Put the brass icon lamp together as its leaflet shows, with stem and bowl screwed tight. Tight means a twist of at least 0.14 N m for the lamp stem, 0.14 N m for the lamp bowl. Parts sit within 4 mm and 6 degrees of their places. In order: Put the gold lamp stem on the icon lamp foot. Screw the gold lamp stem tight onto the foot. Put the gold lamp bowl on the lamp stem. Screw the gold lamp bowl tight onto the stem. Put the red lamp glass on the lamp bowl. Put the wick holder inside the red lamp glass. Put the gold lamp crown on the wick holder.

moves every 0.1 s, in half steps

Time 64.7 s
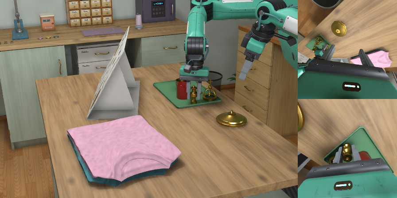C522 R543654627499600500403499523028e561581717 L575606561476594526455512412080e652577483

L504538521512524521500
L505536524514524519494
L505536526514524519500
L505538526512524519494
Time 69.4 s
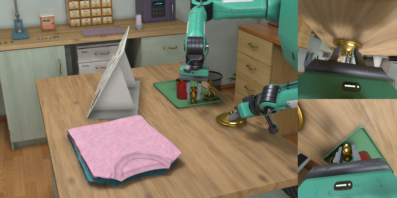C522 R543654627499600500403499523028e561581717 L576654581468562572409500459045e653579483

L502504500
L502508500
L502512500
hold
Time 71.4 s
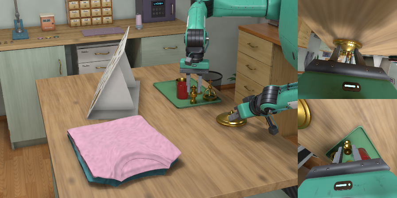C522 R543645627499600500402499518030e561576718 L576654581467561572409500459045e653579483

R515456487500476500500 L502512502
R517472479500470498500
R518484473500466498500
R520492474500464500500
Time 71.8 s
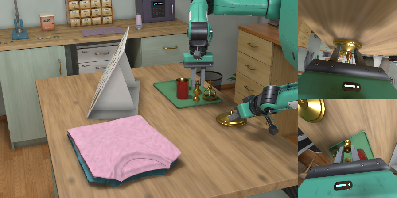C522 R546639624500600500400500500024e561573714 L576654581467561572409500459045e653579483

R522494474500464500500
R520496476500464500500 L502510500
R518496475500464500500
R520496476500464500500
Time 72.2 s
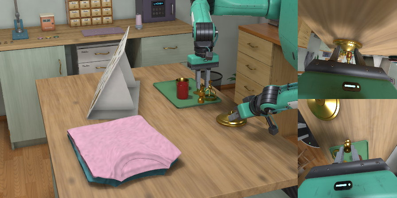C522 R550639618500600500405500470024e561573709 L576654581467561572409500459045e653579483

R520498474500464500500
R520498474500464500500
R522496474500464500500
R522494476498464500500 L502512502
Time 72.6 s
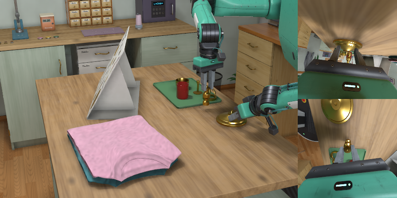C522 R554639612500600501416500445024e561574704 L576654581467561572409500459045e653579483

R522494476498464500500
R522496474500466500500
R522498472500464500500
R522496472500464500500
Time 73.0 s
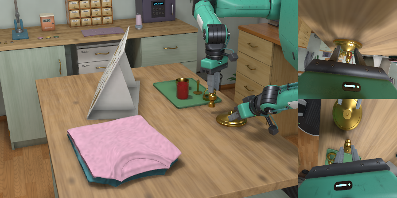C522 R559638606500600500434500425024e561574698 L576654581467561572409500459045e653579483

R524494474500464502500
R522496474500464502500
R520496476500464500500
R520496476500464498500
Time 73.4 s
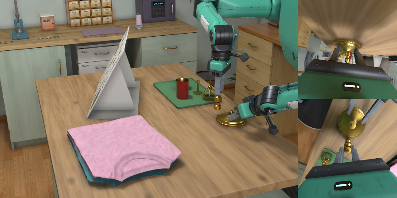C522 R563638600500600500456500410024e562574692 L576654581467561572409500459045e653579483

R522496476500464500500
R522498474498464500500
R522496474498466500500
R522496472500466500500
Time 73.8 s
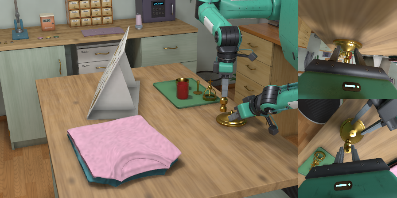C522 R568638594500600500481500402024e563575687 L576654581467561572409500459045e653579483

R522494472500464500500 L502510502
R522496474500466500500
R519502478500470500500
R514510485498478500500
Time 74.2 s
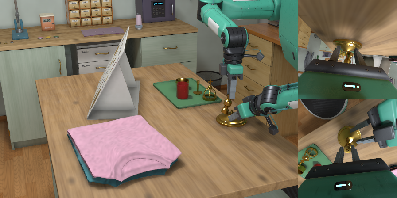C522 R571637589500600500503500400024e564575680 L576654581467561572409500459045e653579483

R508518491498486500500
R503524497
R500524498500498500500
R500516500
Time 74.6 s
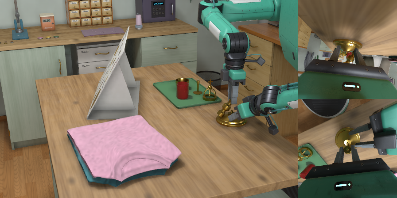C522 R573642587500600500512500401024e565578679 L576654581467561572409500459045e653579483

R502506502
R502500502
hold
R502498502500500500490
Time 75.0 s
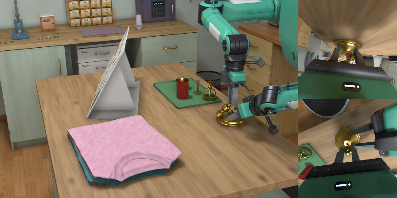C522 R573643587500600500513500401023e565578679 L576654581467561572409500459045e653579483

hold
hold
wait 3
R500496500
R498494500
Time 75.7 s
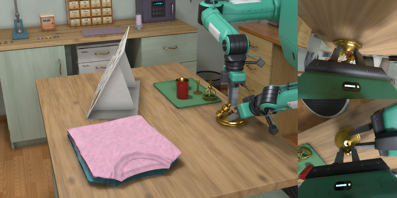C522 R572643587500600500513500401023e565578679 L576654581467561572409500459045e653579483

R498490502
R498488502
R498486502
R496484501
